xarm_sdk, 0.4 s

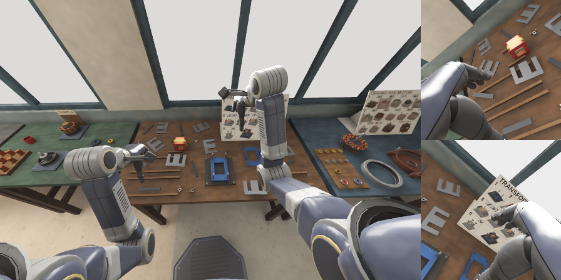R 536 -166 1164, 0 0 -100, 100 0 0, 96, tips 15 -12 123, 21 106 124, 4 106 125, -13 107 122, -28 104 102. L 408 208 1075, 0 0 -100, -100 0 0, 96, tips 15 12 123, 21 -106 124, 4 -106 125, -13 -107 122, -28 -104 102. Base. Camera 112 -8 1540, 65 -7 -76, -10 -99 0
right.set_servo_cartesian([536.3, -166.0, 1164.1, -179.8, -0.1, 89.9])
right.set_gripper_position(850)
right.move_thumb(14.9, -11.9, 123.1)
right.move_index(21.1, 105.6, 124.2)
right.move_middle(3.9, 106.2, 125.3)
right.move_ring(-12.6, 106.7, 121.6)
right.move_little(-28.2, 104.3, 102.2)
left.set_servo_cartesian([408.4, 207.6, 1075.3, 179.8, 0.0, -90.0])
left.set_gripper_position(850)
left.move_thumb(15.0, 12.0, 123.1)
left.move_index(21.1, -105.7, 124.2)
left.move_middle(4.0, -106.2, 125.3)
left.move_ring(-12.6, -106.9, 121.5)
left.move_little(-28.2, -104.4, 102.2)
base.move(0.0, 0.0, 0.0)

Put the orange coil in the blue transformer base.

right.set_servo_cartesian([535.1, -165.4, 1164.8, -180.0, -0.1, 89.9])
left.set_servo_cartesian([407.3, 208.2, 1075.7, 179.9, 0.0, -90.0])
base.move(93.1, 1.4, -2.1)
